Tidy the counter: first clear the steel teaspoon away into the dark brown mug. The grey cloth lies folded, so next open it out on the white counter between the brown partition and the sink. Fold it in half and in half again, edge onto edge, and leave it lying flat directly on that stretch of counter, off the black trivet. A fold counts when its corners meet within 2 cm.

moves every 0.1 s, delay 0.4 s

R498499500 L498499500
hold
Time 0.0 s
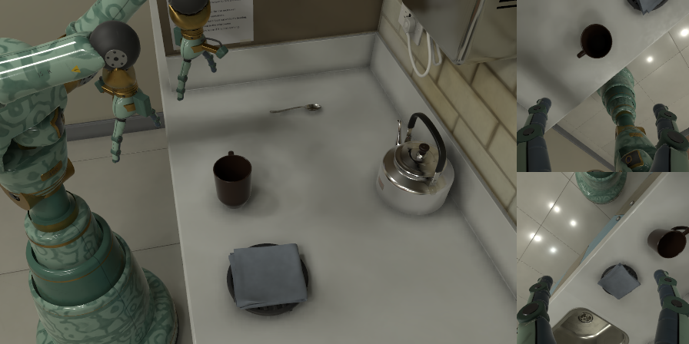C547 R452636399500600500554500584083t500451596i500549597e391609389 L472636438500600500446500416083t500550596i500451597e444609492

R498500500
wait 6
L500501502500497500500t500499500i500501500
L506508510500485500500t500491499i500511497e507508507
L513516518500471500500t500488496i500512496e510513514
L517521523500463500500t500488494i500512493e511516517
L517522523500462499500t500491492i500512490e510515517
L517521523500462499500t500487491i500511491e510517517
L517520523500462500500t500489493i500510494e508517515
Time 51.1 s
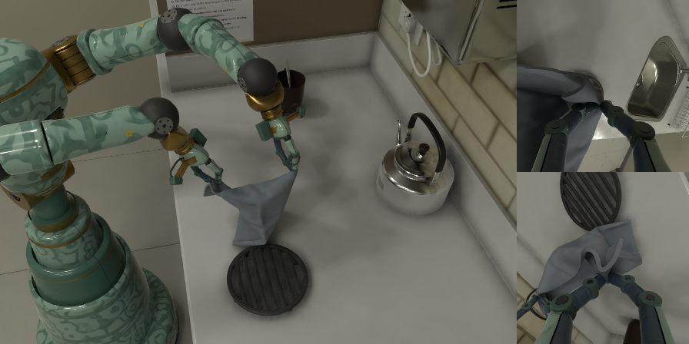C547 R481665405548587502417545534000t500498597i500509597e401626381 L516661411537584460545446429000t500503597i500492597e458632476

R494478507493487501500 L501482511511511491500
R495479506493488501500e501493509 L501484511511510491500
R496487503496493500500 L499489507507506495500
R497495501
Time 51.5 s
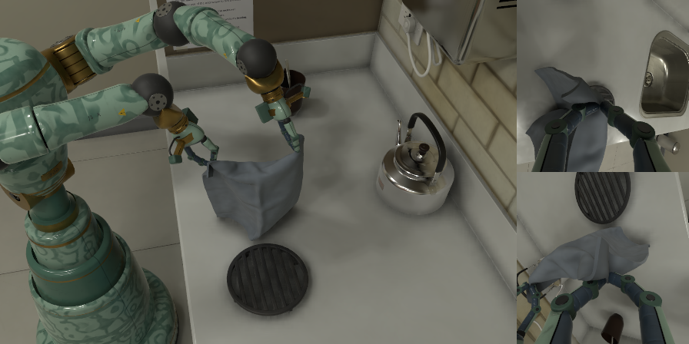C547 R479656408548588502413547515000t500498597i500508597e400623383 L517654415541585466527453416000t500503597i500492597e457629477

hold
hold
hold
hold
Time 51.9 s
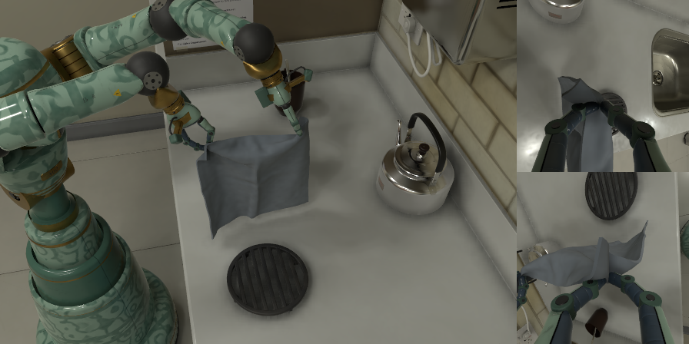C547 R478650410547588502412547500000t500498597i500508597e399620385 L518649419545585472513463408000t500503597i500492597e456626477

L498499500
L498500499
L498500499
hold
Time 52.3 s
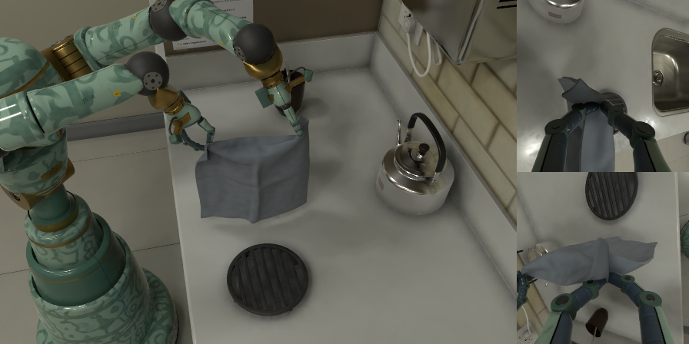C547 R478650410547588502412547500000t500498597i500508597e399620385 L518649419545585472513463408000t500503597i500492597e456626477

hold
hold
hold
hold
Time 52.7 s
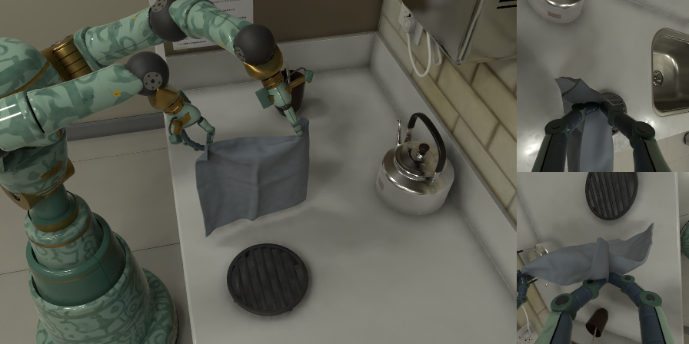C547 R478650410547588502412547500000t500498597i500508597e399620385 L518649419545585472513462408000t500503597i500492597e456626476

hold
hold
hold
hold
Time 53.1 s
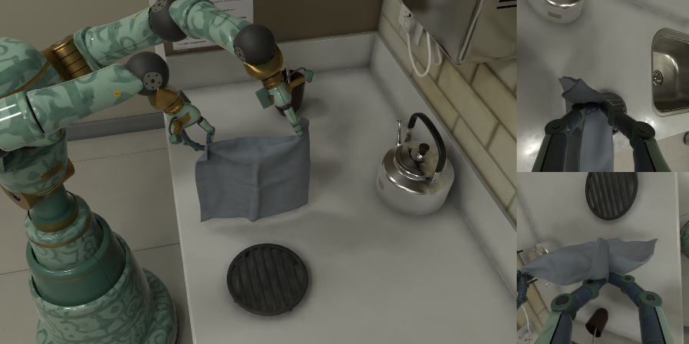C547 R478650410547588502412547500000t500498597i500508597e399620385 L518649419545585472513462408000t500503597i500492597e456626476

hold
hold
hold
hold
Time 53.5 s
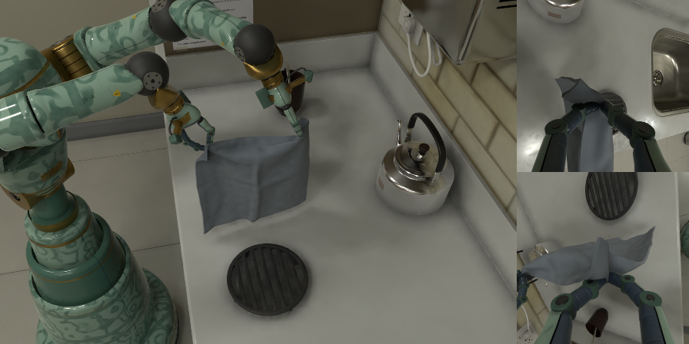C547 R478650410547588502412547500000t500498597i500508597e399620385 L518649419545585472513462408000t500503597i500492597e456626476

hold
hold
hold
hold
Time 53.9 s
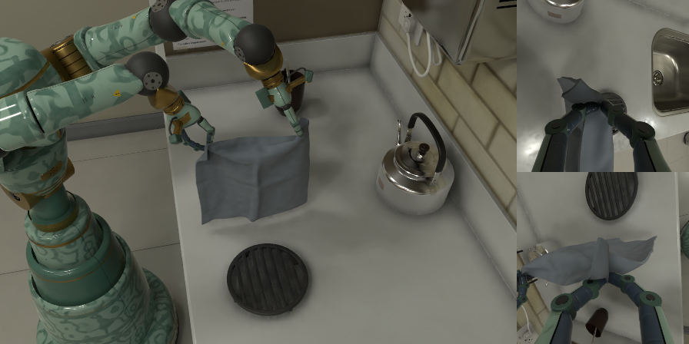C547 R478650410547588502412547500000t500498597i500508597e399620385 L518649419545585472513462408000t500503597i500492597e456626476

hold
hold
hold
hold
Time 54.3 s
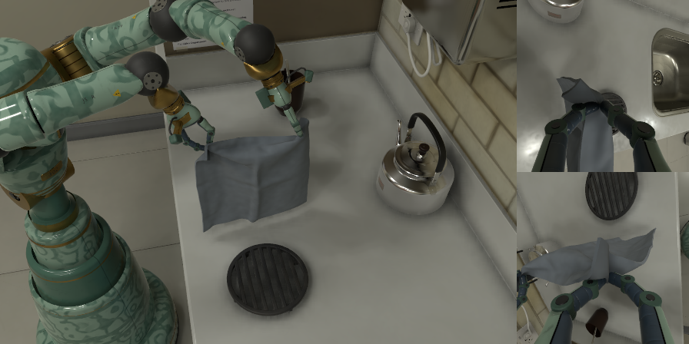C547 R478650410547588502412547500000t500498597i500508597e399620385 L518649419545585472513462408000t500503597i500492597e456626476

hold
hold
hold
hold
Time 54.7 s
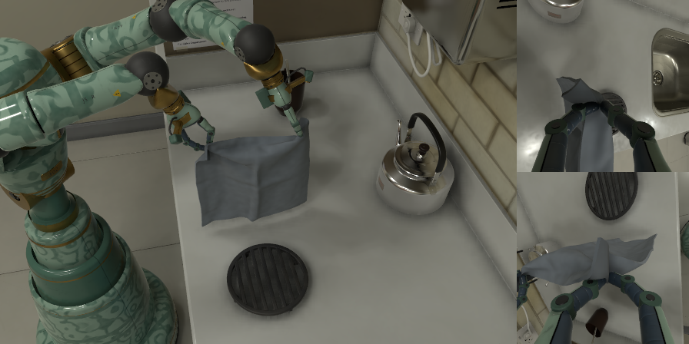C547 R478650410547588502412547500000t500498597i500508597e399620385 L518649419545585472513462408000t500503597i500492597e456626476

hold
hold
R498500500 L498499499500501499500
R498504499 L500500492498501498500
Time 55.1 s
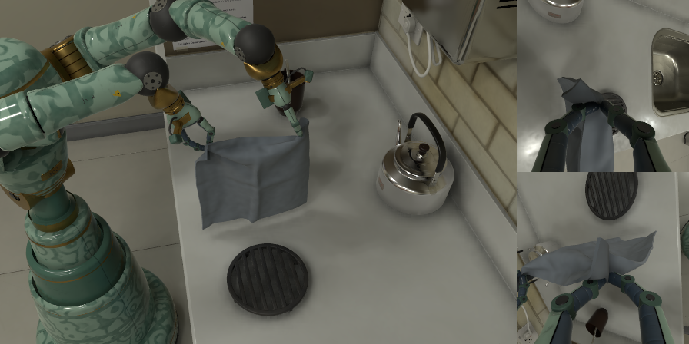C547 R478650410547588502412547500000t500498597i500508597e399620385 L518649419545585472513462408000t500503597i500492597e456626476

R498508498 L501502484496501497500
R498511497 L501505482496501497500
R498514499501499500500 L501508486496501498500
R498521503502499501500 L499517496
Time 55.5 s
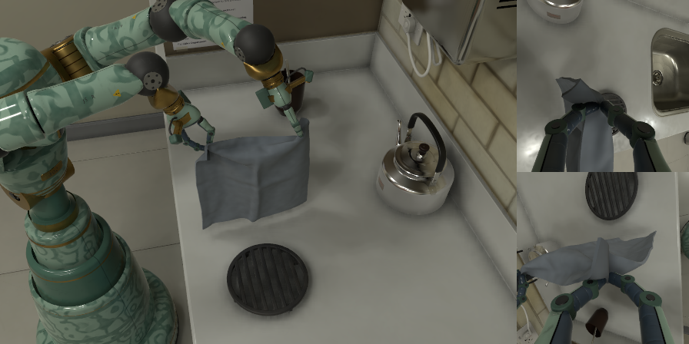C547 R478650410547588502412547500000t500498597i500508597e399620385 L518649418545584471512462408000t500503597i500492597e456626476

R497526507503498501500 L497524507
R495528515504498501500e504510497 L495528519502500503500
R494527522505497500500e505508500 L493527527505500507500e505505520
R493525528505497500500 L492527533507500510500e504505520
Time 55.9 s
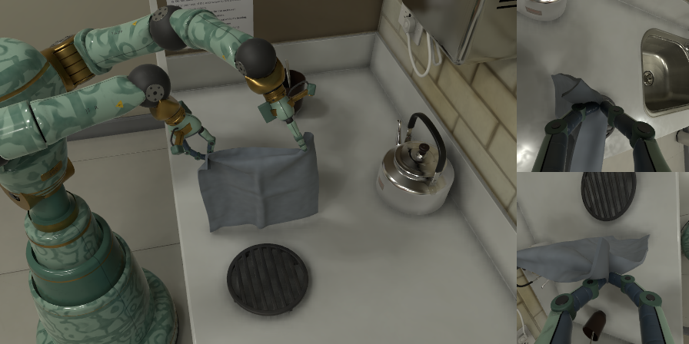C547 R478656409546589503411546499000t500498597i500508597e400622383 L520652411548581466510456411000t500503597i500492597e456629472

R492524531506497501500 L492526536507501511500e504507521
R492524532506497501500 L492527538508501512500
R493524532506497501500 L492527539508500513500
R493523532506497501500 L492526538508500513500
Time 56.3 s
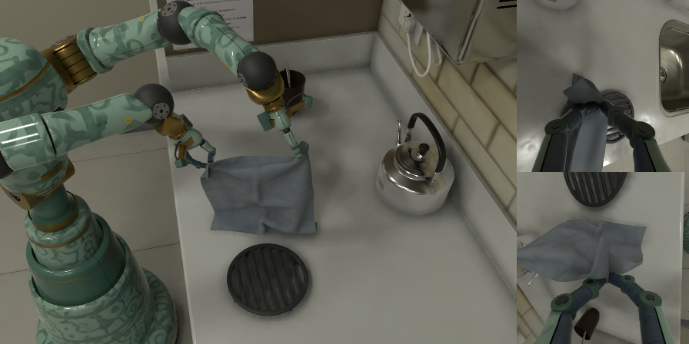C547 R477668417545589510411545499000t500498597i500508597e401626382 L518664420542585469513461409000t500503597i500492597e459631481

R492523532506496501500 L492526538508501512500
R492523531506496501500 L492527537508501512500
R491525532506497501500e512512513 L492527537508500512500
R492526532506497500500 L492527537508500512500
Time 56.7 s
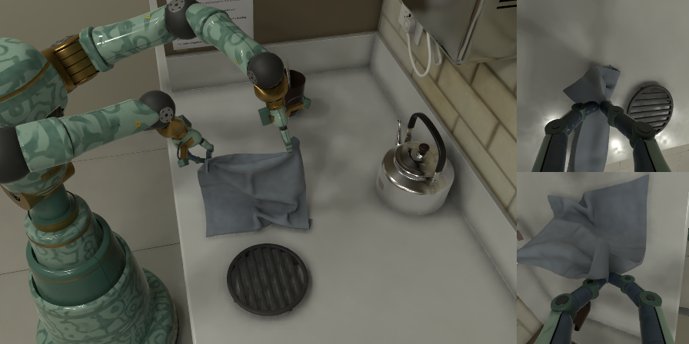C547 R474678430543588520410544499000t500498597i500508597e404630384 L515676436525594479518474405000t500503597i500492597e460634491

R492526533507496500500 L492527537508500512500
R492526533508496500500 L493528537508500512500e503520508
R492526533507496501500 L493527537508500512500e503520506
R492525533507496501500 L493526536508500512500e502517503
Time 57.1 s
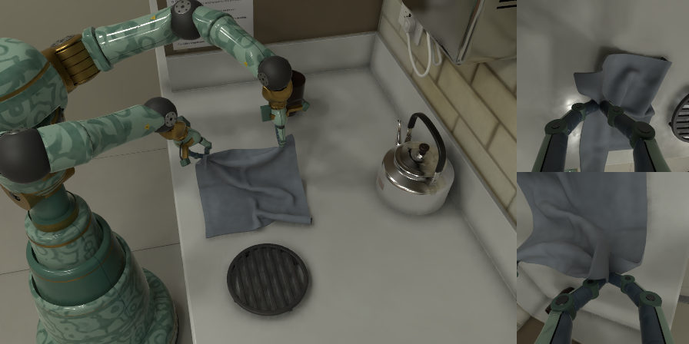C547 R470690446540586531410543498000t500498597i500508597e410636390 L511690455505600491521490403000t500502597i500492598e461640500

R492524531507497500500 L493525534507500512500e501514500
R493519527505498500500 L493520530505500508500
R493514524 L493515526
R493510521 L493510522501501501500e497510515
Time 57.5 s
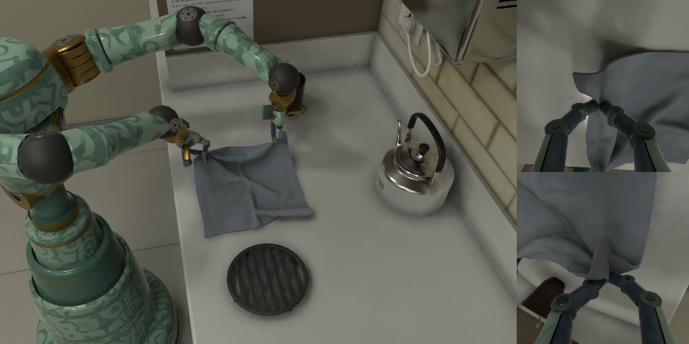C547 R468701459537584541409541497000t500498597i500508597e414642394 L509701469489599501521504402000t500502597i500492598e461646503

R494508518 L494508519
R496504510e502513505 L496504511500500500500e499505505
hold
hold
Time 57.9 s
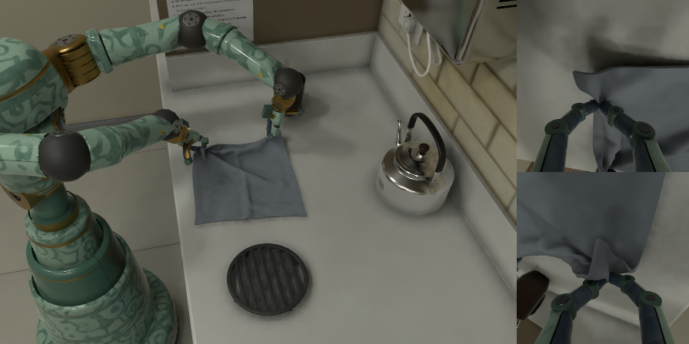C547 R465709472535581546409541498000t500498597i500508597e417648403 L506709482479598507520511403000t500502597i500492598e460651508

hold
hold
hold
hold
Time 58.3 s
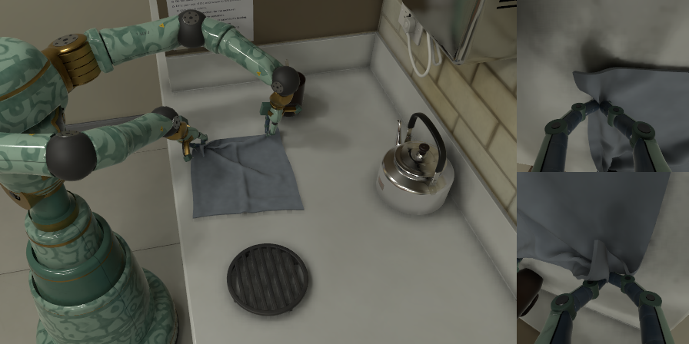C547 R465710474536581546409541498000t500498597i500508597e418651404 L505711485479597507520511403000t500502597i500492598e460652510

L499498500
hold
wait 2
Rt500512493i500479489 Lt500486492i500521488
Rt500500497i500491495 Lt500498497i500509495
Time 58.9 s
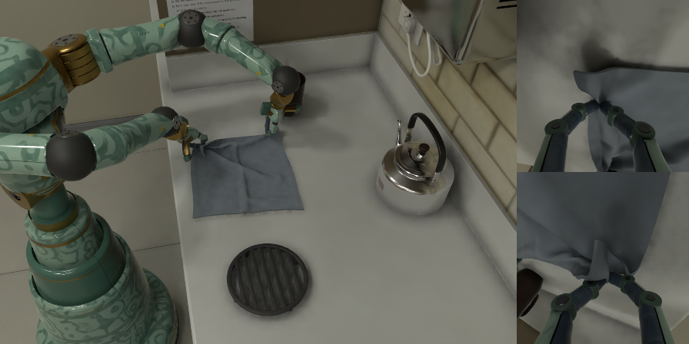C547 R465710474536581546409541498000t500498597i500508597e418651404 L506710485479598507520511403000t500502597i500492598e460652510

Rt500487500i500505499 Lt500512499i500494499
Rt500483500i500511500 Lt500517499i500489499
Rt500483500i500514500 Lt500517500i500486500
Rt500491500i500510501 Lt500509500i500491500
Rt500497500i500504500 Li500496500
hold
R496496502 L498495500
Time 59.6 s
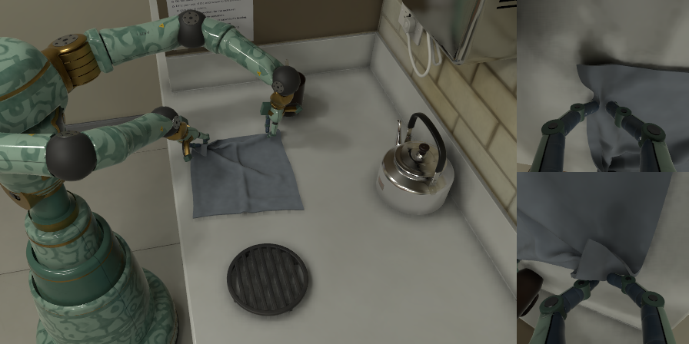C547 R465710474536581546409541498017t500486597i500513597e418651404 L506710485479597507520511403017t500514596i500487596e460652510

R493491505 L497488502
R491484506 L497481502
R491478503 L498477500
R493474499 L499474496
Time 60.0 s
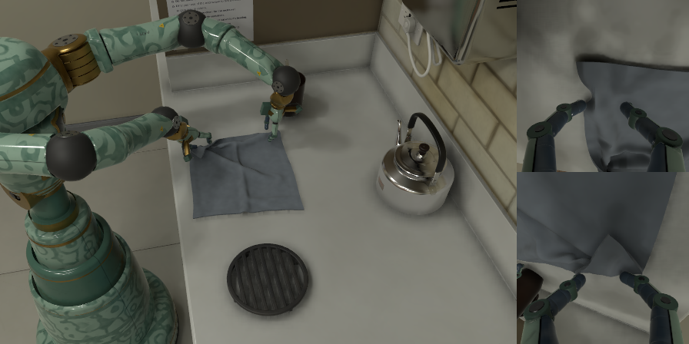C547 R464710474535581546409541498029t500480597i500519597e418651404 L506710485479597507520511403029t500520596i500481596e460652510

R494470495 L499472494
R495475495 L499477495
hold
R498497500 L498497499
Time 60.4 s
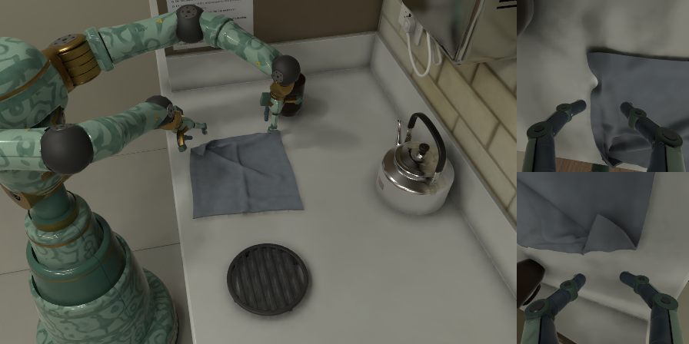C547 R462701476536581546409541498028t500480597i500519597e417645404 L506701485479598507520511403029t500520596i500481596e459649511

L498499500
hold
R501503494501500504500t500505500i500495500 L498500500499500499500
R507510483504501511500 L498501500496499499500
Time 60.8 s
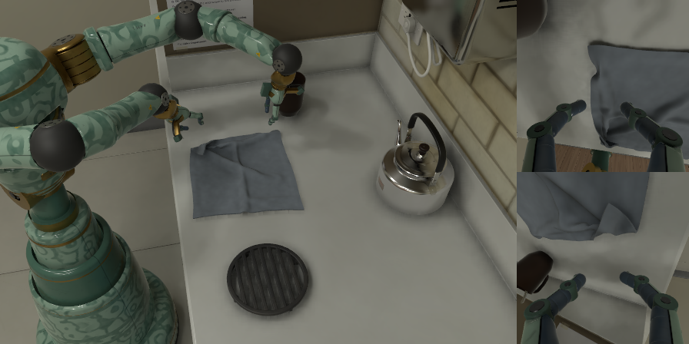C547 R461695475536581546409541498028t500480597i500519597e416642402 L506696484479598507520511403029t500520596i500481596e459647511

R511515475505501516500t500505500i500495500 L498503499494499499500
R511517472506501517500t500502500i500498500 L498504499494499499500
R509519476505501515500t500506498i500492497 L498505500495499499500
R506521483504501511500t500503500i500497500e501524501 L498506500496499499500
R503522491502500507500t500505499i500493498e501519505 L498508500
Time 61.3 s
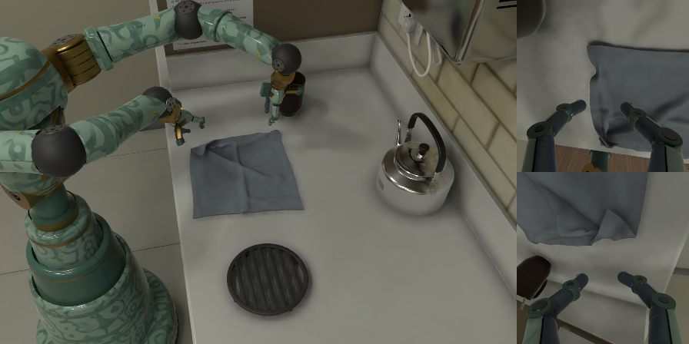C547 R463698470527583549405531500021t500484597i500516597e416650398 L506696484480598503521507402029t500520596i500481596e458648512

R501522499501500502500t500499501i500502501e501517507 L498509499499500499500
R498517508502501500500i500501501e502513509 L499511498
R494508518503502499500 L499512498
R492501524503502499500 L498512499
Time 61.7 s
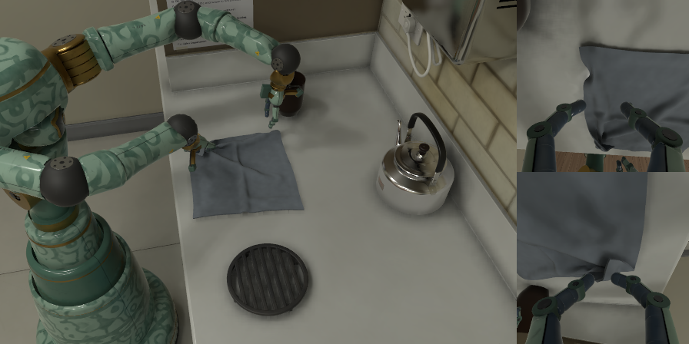C547 R467706462512584553401513502011t500488596i500511596e416659396 L506699484481598497522501402029t500520596i500481596e458649514

R492499527504501499500 L498512499
R492500526504501499500 L499512499
R491500524504502500500 L499511498
R491500522503502500500 L498510498
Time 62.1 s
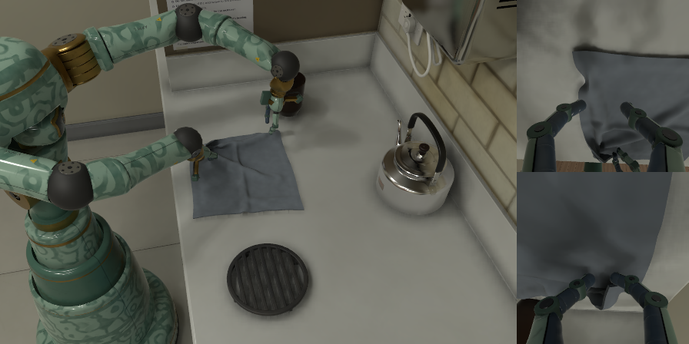C547 R466713467511582556401511504013t500488597i500512597e417664400 L506704483482598496522500402029t500520596i500481596e458651514

R491500521503501499500 L498509499
R492501516503501499500 L498508500
R494502509 L498507500
Ri500501500 L501504500
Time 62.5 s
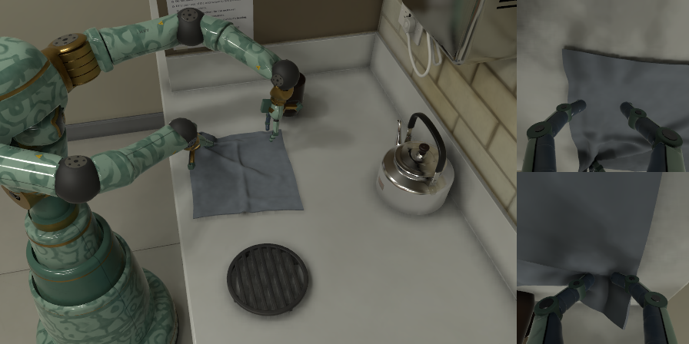C547 R463713478513579561401511507013t500488597i500512597e418665405 L506710483482598496522500402029t500520596i500481596e459653512

R497501501 L505502500
Ri500503501 L508500501
L511500501
R498500499i500505502 L511500501
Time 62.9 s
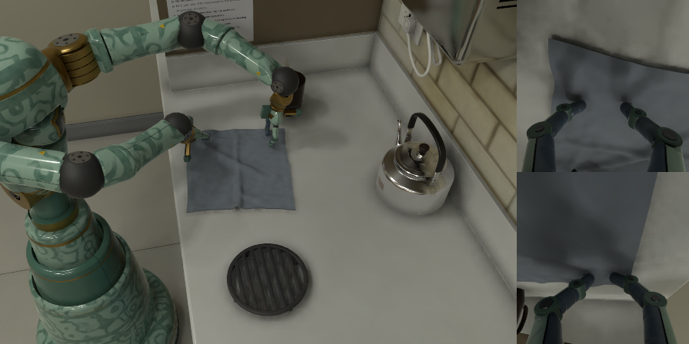C547 R461714483514576563401511508011t500488597i500510596e418666407 L506713483482598496522500402029t500520596i500481596e459655512

Ri500506502 L506499501
R498492498t500494500i500515502e501493499 L502491500t500497500i500505500
R497478496498499500500i500518502 L499478497t500491498i500513497
R497465493497499500500i500512501 L497465494t500486496i500520493
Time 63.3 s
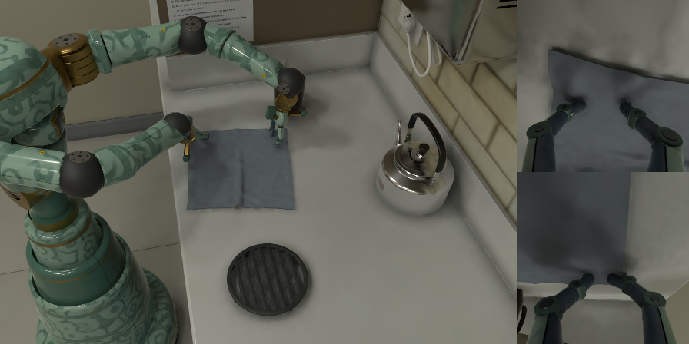C547 R461714484514576563401511508010t500488597i500508595e418666407 L510714483482598496522500402028t500520596i500481596e461656508

R497459492497499500500i500502500 L495460493t500502501i500497501
R497468493498499500500i500497500 L495467494t500507502
R498484496499499500500 L497483497
hold
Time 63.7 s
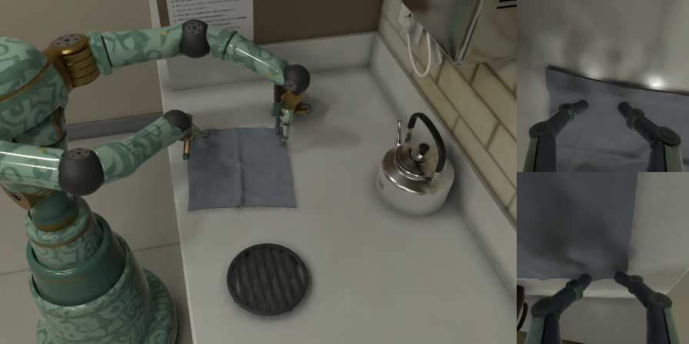C547 R461710483514577562401511508023t500484597i500518597e418662406 L513710483482598496522500402021t500517596i500485596e461655506

hold
hold
L497499500
hold
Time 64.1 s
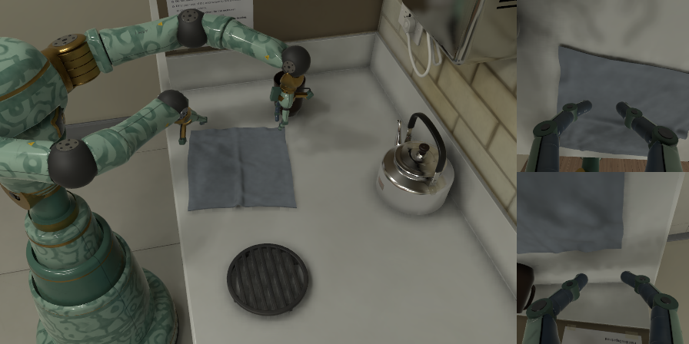C547 R460698480513579560401511506027t500482597i500520597e418655403 L512698481482598496522500402024t500518596i500483597e461650506

hold
R499499499
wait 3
R499499486498512502500e498486493 L498498487500501497500
R500499473497523505500e495476486 L498498473500503494500
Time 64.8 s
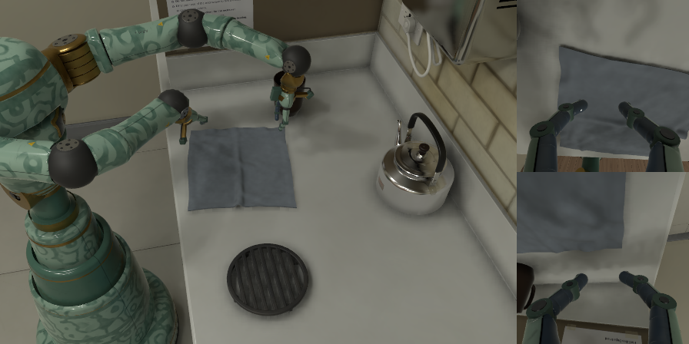C547 R461698480513579560401511506026t500482597i500519597e418655403 L512698481482598496522500402026t500519597i500482597e461650506

R501499466497528505500 L498497467501504492500
R502499467498529505500 L498497468501503492500
R502499468497529505500 L498498468501503492500e503494482
R502499468497528506500 L498498468501503492500
R502499468497528506500e492477498 L498498468500503492500
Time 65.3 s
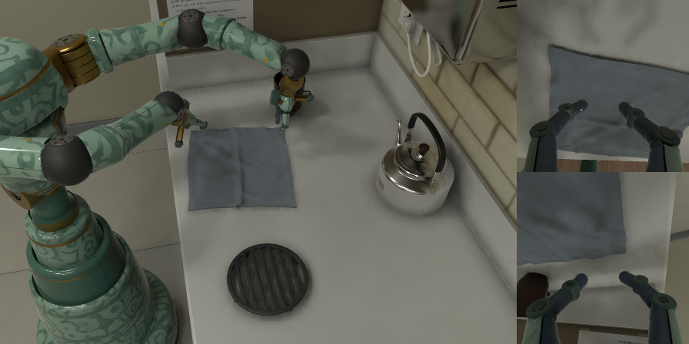C547 R461698473521582554404507527026t500482597i500519597e416646398 L512698473487599497519499402026t500519597i500482597e461648503

R502499468497529505500 L499498469500503492500
R502501468497529505500 L498500469501504492500
R502504468498528504500 L498503468501504492500
R502508468500528501500 L499507468501503492500
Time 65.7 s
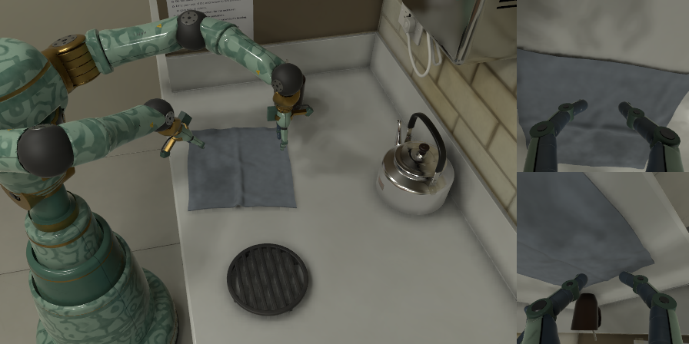C547 R463698460533585540419503559026t500482597i500519597e413638395 L513697462497600499515499401026t500519597i500482597e462646499

R502512468501529498500e498498497 L499510469501503492500
R501516468502529496500e500505494 L498513469501503493500
R501516470502527496500e502514489 L498514471501503493500
R500510481501517498500e502513490 L498509482
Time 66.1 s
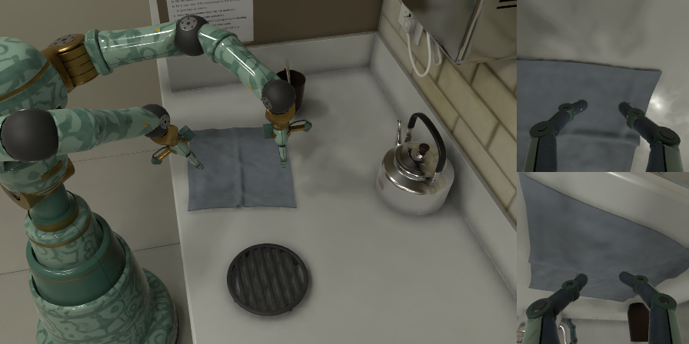C547 R465699446540589521450501587026t500482597i500519597e410630396 L513698448508600499510499400026t500519597i500482597e463645491

R499503493501507499500
L498499500
hold
R498500500 L498501500500500499500
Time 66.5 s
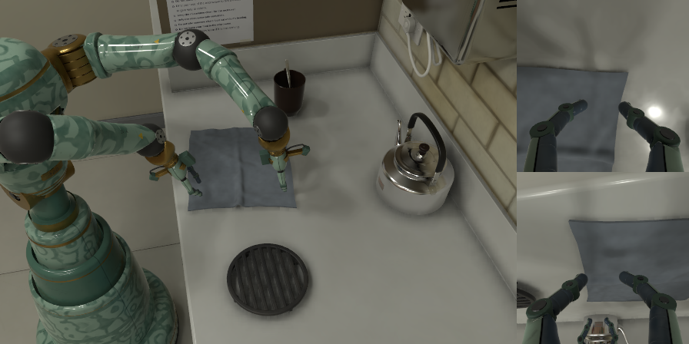C547 R467706431549587503493500600026t500482597i500519597e410632392 L514704434520598501505500400026t500519597i500482597e463648479

R498507501500500498500 L498511500501500497500
R498515501500499496500 L499521501501500496500
R498517501 L498521501500500497500
R498514500e505517498 L498516501
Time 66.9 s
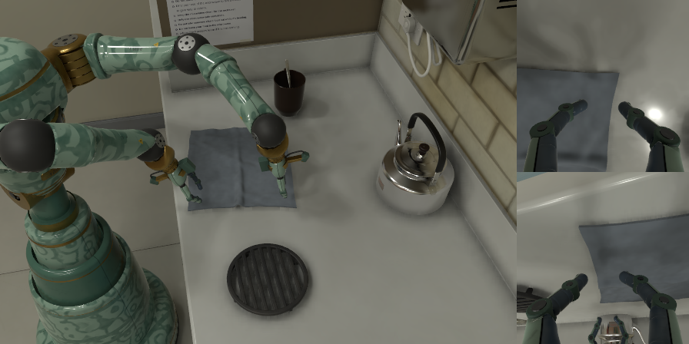C547 R467706431550587502495500600026t500482597i500519597e410633392 L514704433520598501505500400026t500519597i500482597e463648479

R498508500 L498508501
L498502500
hold
hold
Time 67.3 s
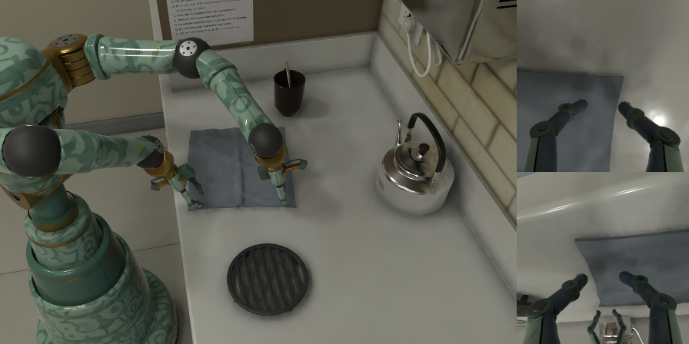C547 R467711431553585503494500600026t500482597i500519597e411636392 L514711433524597501505500400026t500519597i500482597e464651479

R499500500
R499501500 L499500500
R500502500 L499501500
R500502500
R500502499 L498501500
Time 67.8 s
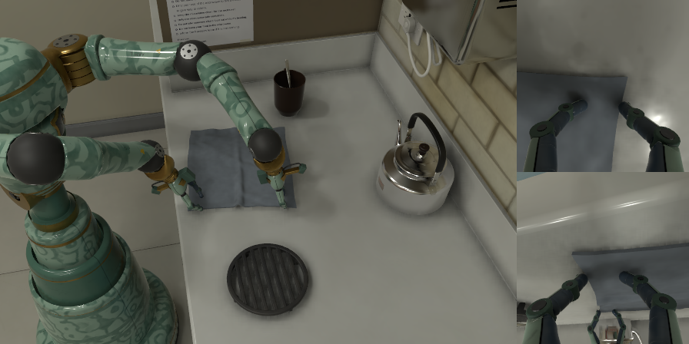C547 R467713431553585503494500600026t500482597i500519597e412639391 L514714433524597501505500400026t500519596i500482597e464653479

R500503499i500500499
Rt500505500i500495500 Lt500495500i500505500
L499502500
R499502500i500496500 Lt500495500
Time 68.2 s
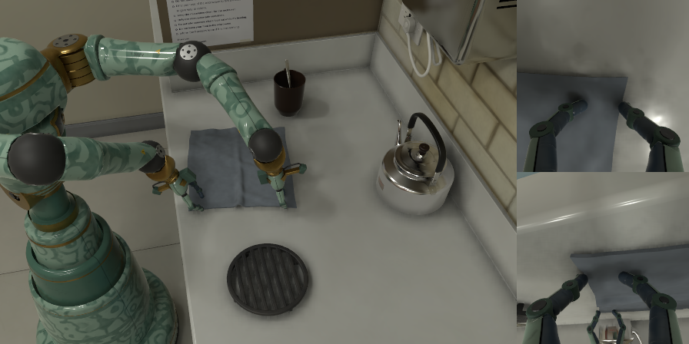C547 R467714431553585503494500600026t500482596i500518597e412639391 L514714433525597501505500400026t500518596i500482597e464653479

Rt500505500i500496500 Lt500495500i500505500
Rt500506500i500496500 Lt500496500i500504500
R499503501500500500500 Lt500496500i500504500
Rt500506499i500496500 Lt500496500i500504500
